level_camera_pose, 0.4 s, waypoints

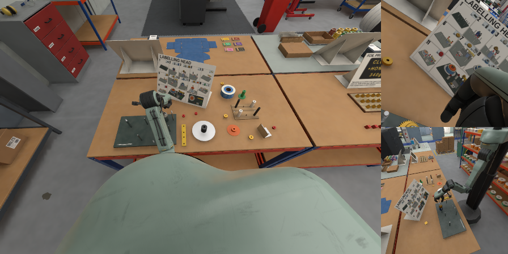R -170 639 502, 0 100 0, 19 0 98, 19, tips 19 30 148, 20 83 150, 8 52 88, -13 49 79. Base. Head -26 59. Camera 774, 0 86 51, 100 0 0
R458660375500600500519500598019t500500500i500500500m500500500r500500500 B500500500 E500500

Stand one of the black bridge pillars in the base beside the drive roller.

R458634375500600500519500598018t500499500m500500501
